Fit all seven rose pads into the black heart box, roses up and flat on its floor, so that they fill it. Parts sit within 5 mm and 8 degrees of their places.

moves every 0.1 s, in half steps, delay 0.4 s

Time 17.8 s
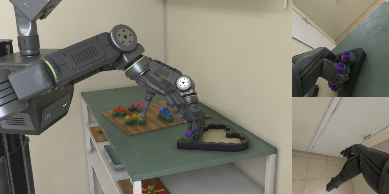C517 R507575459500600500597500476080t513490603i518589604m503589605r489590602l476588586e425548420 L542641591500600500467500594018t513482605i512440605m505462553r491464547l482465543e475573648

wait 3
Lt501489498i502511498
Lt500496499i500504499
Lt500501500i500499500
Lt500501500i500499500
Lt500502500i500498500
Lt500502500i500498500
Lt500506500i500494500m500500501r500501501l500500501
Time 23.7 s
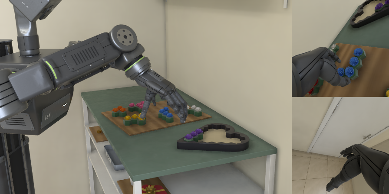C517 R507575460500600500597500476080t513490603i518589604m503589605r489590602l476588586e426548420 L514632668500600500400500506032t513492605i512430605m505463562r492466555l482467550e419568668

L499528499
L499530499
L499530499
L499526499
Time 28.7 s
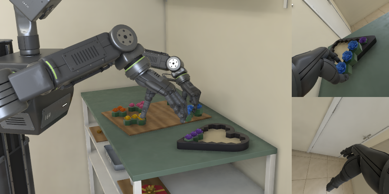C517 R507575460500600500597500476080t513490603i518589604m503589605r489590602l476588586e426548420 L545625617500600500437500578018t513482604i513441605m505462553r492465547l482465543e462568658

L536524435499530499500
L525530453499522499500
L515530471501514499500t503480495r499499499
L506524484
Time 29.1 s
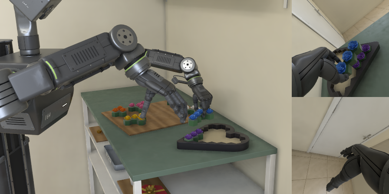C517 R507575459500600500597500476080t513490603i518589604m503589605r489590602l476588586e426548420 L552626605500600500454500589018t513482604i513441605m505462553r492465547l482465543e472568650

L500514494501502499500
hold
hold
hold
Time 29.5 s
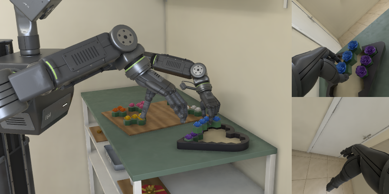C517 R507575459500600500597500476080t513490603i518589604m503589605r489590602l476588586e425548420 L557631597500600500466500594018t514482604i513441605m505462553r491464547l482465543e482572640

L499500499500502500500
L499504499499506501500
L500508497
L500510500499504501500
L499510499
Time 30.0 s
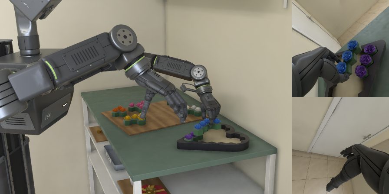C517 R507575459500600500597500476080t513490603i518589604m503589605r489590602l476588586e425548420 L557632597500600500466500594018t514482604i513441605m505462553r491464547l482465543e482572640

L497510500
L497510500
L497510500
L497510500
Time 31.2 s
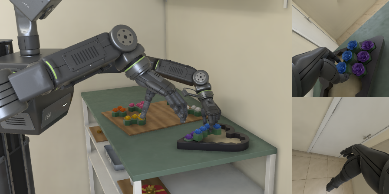C517 R507575459500600500597500476080t513490603i518589604m503589605r489590602l476588586e426548420 L557637597499600499469501595018t514482604i513441605m505462553r491464547l482465543e484575638

L497502500
L497506500
L497508500
L497508500t500479494
L497508500
L497510500
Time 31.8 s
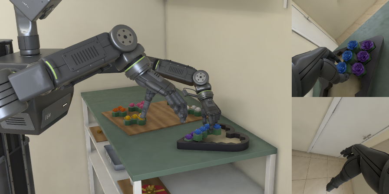C517 R507575459500600500597500476080t513490603i518589604m503589605r489590602l476588586e426548420 L557638597499600500469500595018t514482604i513441605m505462553r491464547l482465543e484575638

L497510500
L496510499
L496508499
L497508497
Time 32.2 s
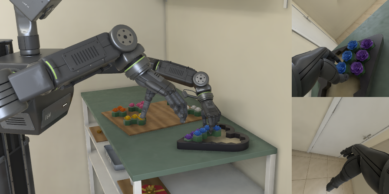C517 R507575459500600500597500476080t513490603i518589604m503589605r489590602l476588586e426548420 L557640597499600500469500595018t513482604i513441605m505462553r491464547l482465543e484576638

L499508499
L499510499
L497510500
L497508500
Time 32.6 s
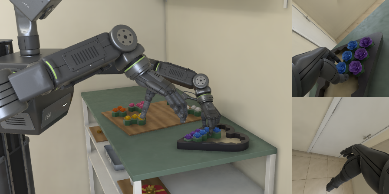C517 R507575459500600500597500476080t513490603i518589604m503589605r489590602l476588586e425548420 L557642597499600500469500595018t513482604i513441605m505462553r491464547l482465543e484577637

hold
L497498500
Lt502480495
hold
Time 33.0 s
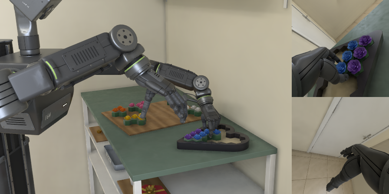C517 R507575459500600500597500476080t513490603i518589604m503589605r489590602l476588586e425548420 L557643597499600500469500595018t513482604i513441605m505462553r491464547l482465543e484578637

hold
hold
hold
Li502519494
Lt501490498i501509498
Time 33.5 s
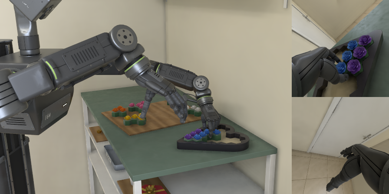C517 R507575459500600500597500476080t513490603i518589604m503589605r489590602l476588586e426548420 L557643597499600500469500595018t513482604i513441605m505462553r491464547l482465543e484578637

Lt500501500i501500500
Li500499500
Lt500502500i500499500
Lt500502500i500498500
Lt500503500i500497500
Lt500505500i500494500m500501504r500500501l500501503
Lm500500505r500502505
Lt500502500m500500505r500501504l500502505
Lm500500505r501502504
Lm500501504r500501504l500500502
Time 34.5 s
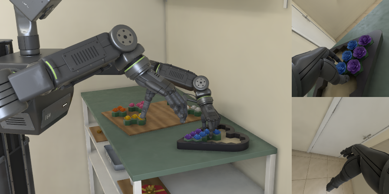C517 R507575459500600500597500476080t513490603i518589604m503589605r489590602l476588586e426548420 L557644597499600500469500595024t513486605i513437605m505462553r491464547l482465543e484578637

Lm500501503r500501504l501500501
Lm500500502r500499503l501500501
Lm500500501r500500502
Lr500500501l500500501
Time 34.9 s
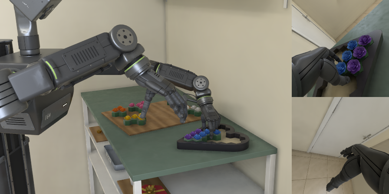C517 R507575459500600500597500476080t513490603i518589604m503589605r489590602l476588586e426548420 L557644597499600500469500595029t513489604i513432605m505463560r492466552l481467548e484578637

Ll500500501
L497490500t500502500i500498500
L497478500
L496458502
L495442503
L478430513500504500500
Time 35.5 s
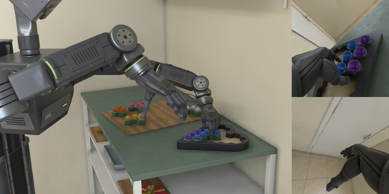C517 R507575459500600500597500476080t513490603i518589604m503589605r489590602l476588586e426548420 L557644597499600500469500595028t513489604i513432605m505463562r491466556l482467550e484578637

L455428530500506500500
L433438545500510500500
L418454556500512500500
L413474562500512500500
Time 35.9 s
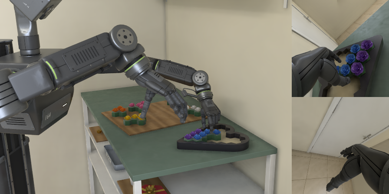C517 R507575459500600500597500476080t513490603i518589604m503589605r489590602l476588586e426548420 L557637597499600500469500595031t513491604i513431605m505463562r491466556l482467550e483576638

L409488564500512500500
L408496565499514501500
L406500567500514503500
L408500568500514503500
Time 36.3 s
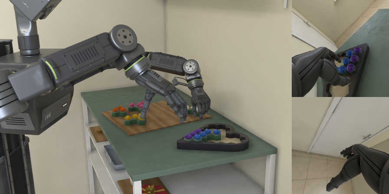C517 R507575460500600500597500476080t513490603i518589604m503589605r489590602l476588586e425548420 L544626606500600500475500597031t513491604i513431605m505463562r491466556l482467550e471571651

L408500568499514501500
L408500568499514501500
L406500567500514500500
L408500565501514501500
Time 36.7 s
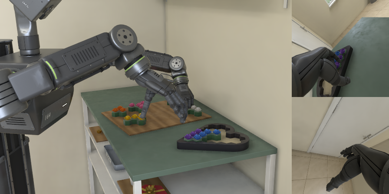C517 R507575460500600500597500476080t513490603i518589604m503589605r489590602l476588586e426548420 L531626616500600500481500598031t513491604i513431605m505463562r491466556l482467550e461570658

Re501498501 L408500565501514501500e421494520
L408500565500514503500
L408502565499514501500
L408510565499514501500
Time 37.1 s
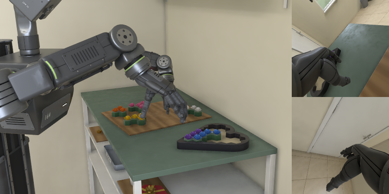C517 R507575460500600500597500476080t513490603i518589604m503589605r489590602l476588586e426548420 L514626628501600500490500600031t513491604i513431605m505463562r491466556l482467550e443567665

L410518565500512500500
L416526559500512500500e443474501
L425526554500510500500
L438524544500510503500e470472498
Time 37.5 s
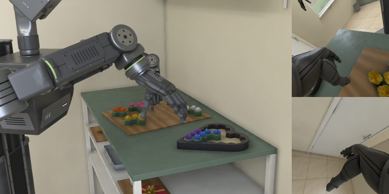C517 R507575460500600500597500476080t513490603i518589604m503589605r489590602l476588586e426548420 L500626638500600500497500600031t513491604i513431605m505463562r491466556l482467550e432566667

L452518533
L470512519501504501500e491480498
L484504510
hold
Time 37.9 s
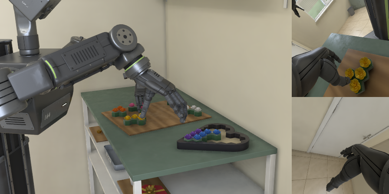C517 R507575460500600500597500476080t513490603i518589604m503589605r489590602l476588586e426548420 L485631649501600500504500600031t513491604i513431605m505463562r491466556l482467550e420562668

hold
hold
L499504499
L500508500
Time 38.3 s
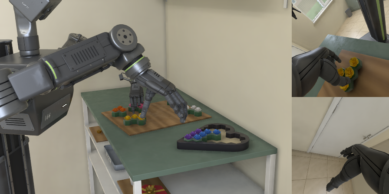C517 R507575460500600500597500476080t513490603i518589604m503589605r489590602l476588586e426548420 L482633651500600500506500600031t513491604i513431605m505463562r491466556l482467550e419560668

L500512500
L500516500
L500522500
L499526499
L499530499
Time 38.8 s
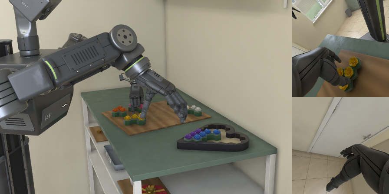C517 R507575460500600500597500476080t513490603i518589604m503589605r489590602l476588586e426548420 L482634652500600500506500600031t513491604i513431605m505463562r491466556l482467550e419560668

L497530500
L497528500
L497522500
L499516499
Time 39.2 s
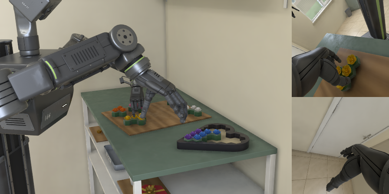C517 R507575460500600500597500476080t513490603i518589604m503589605r489590602l476588586e426548420 L482638652500600500506500600031t513491604i513431605m505463562r491466556l482467550e421561668

L499510499500500500500
L499506499
hold
hold
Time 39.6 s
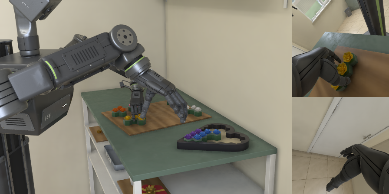C517 R507575460500600500597500476080t513490603i518589604m503589605r489590602l476588586e426548420 L482642652500600500506500600031t513491604i513431605m505463562r491466556l482467550e423562668

hold
Lt500497500i500503500
Lt500495500i500505500
Lt500495500
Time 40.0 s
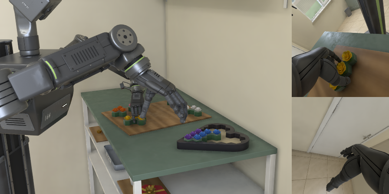C517 R507575460500600500597500476080t513490603i518589604m503589605r489590602l476588586e426548420 L482644652500600500506500600031t513491604i513431605m505463562r491466556l482467550e424562668

Lt500495500i500505500
Lt500496500i500505500
Lt500496500
Lt500496500i500504500
Lt499500500i500501500
Lt500493499i500507499m500500499r500500499
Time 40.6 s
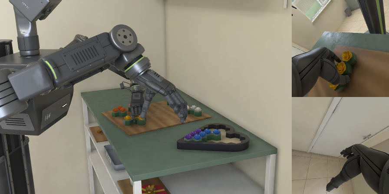C517 R507575460500600500597500476080t513490603i518589604m503589605r489590602l476588586e426548420 L482644652500600500506500600024t513486605i513436605m505463562r491466556l482467550e424562668

Lt500487497i501514497m500500497r500500497l500500498
Lt501482495i502518495l501500498
Lm500500497
Lt502481495i503518495m500500497r500500498l501499498
Lr500500498
Li502518495m500500497r500500498l500500498
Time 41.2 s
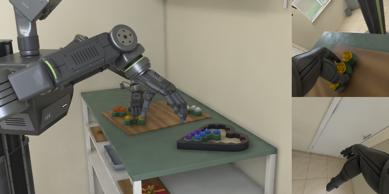C517 R507575460500600500597500476080t513490603i518589604m503589605r489590602l476588586e426548420 L482644652500600500506500600018t513482604i513440605m505463560r491466554l482467549e424562668

Lr500500498l500500498
L497496497
L496488499m500500498r500500498l500500498
L497474500
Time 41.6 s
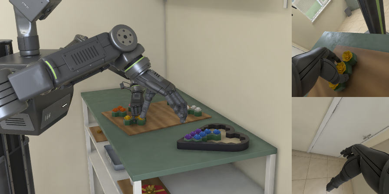C517 R507575460500600500597500476080t513490603i518589604m503589605r489590602l476588586e426548420 L482644652500600500506500600017t513482604i514440605m505463557r492466552l482466546e424562668

L499456499
L502442494499496499500m500499499r500499499l500499499
L515436484499486499500
L529436473500472500500
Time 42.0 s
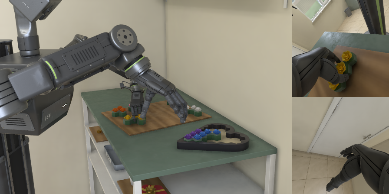C517 R507575460500600500597500476080t513490603i518589604m503589605r489590602l476588586e426548420 L482643652500600500506500600017t513482604i512440605m505463555r492467549l482466544e424562668

L539446462499464501500
L544458459499460501500m500500499r500499499l500499499
L544472456499458499500
L544478456499458499500
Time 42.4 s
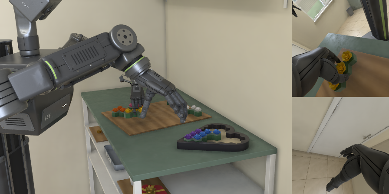C517 R507575460500600500597500476080t513490603i518589604m503589605r489590602l476588586e426548420 L484634650500600500502500600018t513482604i512440605m505463553r492466548l482466543e420560668

L544484456499458499500
L544488456499458499500
L544494456499456499500
L546496458501456499500
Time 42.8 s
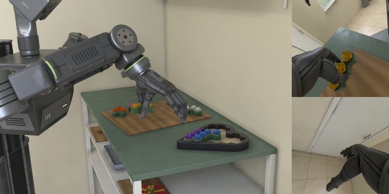C517 R507575460500600500597500476080t513490603i518589604m503589605r489590602l476588586e426548420 L491627644499600500478500598018t513482604i512440605m505462553r492465547l482465543e420559667

L544498459501458499500
L544498459501458499500
L543500458500458497500
L544500456500458497500
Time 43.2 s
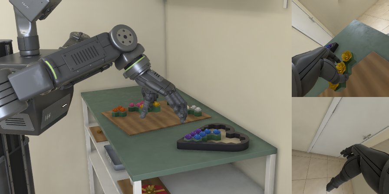C517 R507575460500600500597500476080t513490603i518589604m503589605r489590602l476588586e426548420 L499625636499600499454500589018t513482604i512440605m505462552r492465547l482465542e421558667

L544500456499458499500
L546498458500458500500
L546498458500458500500
L544498456500458497500
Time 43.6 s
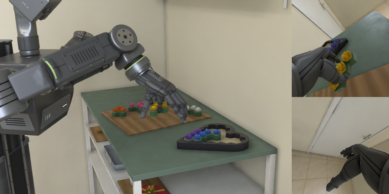C517 R507575460500600500597500476080t513490603i518589604m503589605r489590602l476588586e426548420 L508625629500600500431500573018t513482604i512440605m505462552r492465547l482465542e427557667

L544498456500456497500
L544498456500456497500
L547498456501458499500
L546498458501458499500
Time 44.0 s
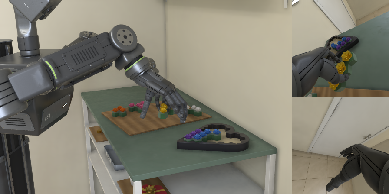C517 R507575460500600500597500476080t513490603i518589604m503589605r489590602l476588586e426548420 L515625622499600500417499556018t513482604i512440605m505462552r492465547l482465542e432558667

L548498457501458499500
L546498458501456499500
L546500458501456499500e573540471
L544500456501456499500
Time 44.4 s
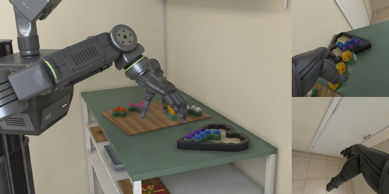C517 R507575460500600500597500476080t513490603i518589604m503589605r489590602l476588586e426548420 L523625615499600500406499534018t513482604i512440605m505462552r492465547l482465542e441563666

L547498456500458497500
L545498455501458499500
L546498458501458499500
L544498459501458499500
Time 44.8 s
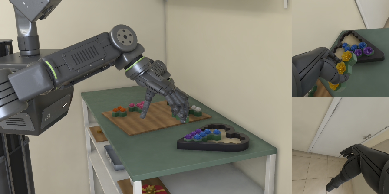C517 R507575460500600500597500476080t513490603i518589604m503589605r489590602l476588586e426548420 L533625607500600500400500506018t513482604i512440605m505462552r492465547l482465542e455572661

L543498458500458500500e573520442
L543500455500458500500e577482437
L544500453500458500500e581446433
L544498456501458499500t501482496r499499499e579424426
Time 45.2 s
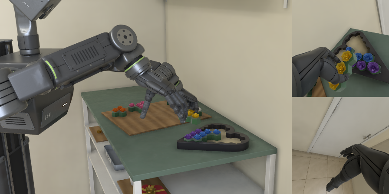C517 R507575459500600500597500476080t513490603i518589604m503589605r489590602l476588586e425548420 L540625601500600500401500484018t513482604i512440605m505462552r492465547l482465542e464577655

L546500460501458499500e574426419
Re500496500 L544500462501458499500e567434412
L544506462501458499500e561446404
L544508462501458499500e553458400
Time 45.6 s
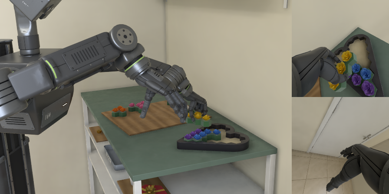C517 R507575459500600500597500476080t513490603i518589604m503589605r489590602l476588586e425548420 L548626593499600499408499460018t513482604i512440605m505462552r492465547l482465542e477576645

L540512464501462499500
L533518468501468499500e536492414
L524524476500476500500
L516526482500482500500e518504446
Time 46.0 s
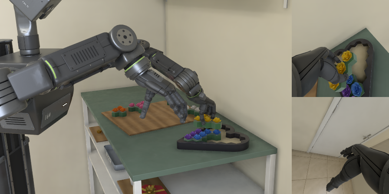C517 R507575459500600500597500476080t513490603i518589604m503589605r489590602l476588586e425548420 L556627586500600500421500439018t513482604i512440605m505462552r491464547l481465542e489564631

hold
hold
L497502500
hold
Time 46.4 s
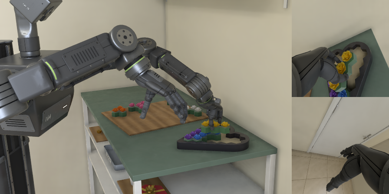C517 R507575459500600500597500476080t513490603i518589604m503589605r489590602l476588586e425549420 L562630581500600500434500425018t513482604i512440605m505462552r491464547l481465542e495562617

hold
hold
hold
L499498501
hold
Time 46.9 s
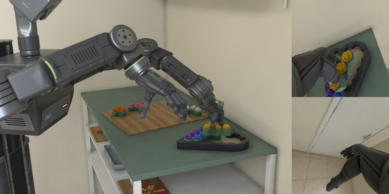C517 R507575459500600500597500476080t513490603i518589604m503589605r489590602l476588586e425548420 L563632580500600500436500423018t513482604i512440605m505462552r491464547l481465542e497562613

hold
L499500501501500499500
L499502499506502500500
L499506499508504499500e504492480
L499508499508504499500
L499510499e506492478
L499512499
L497512500e505494483
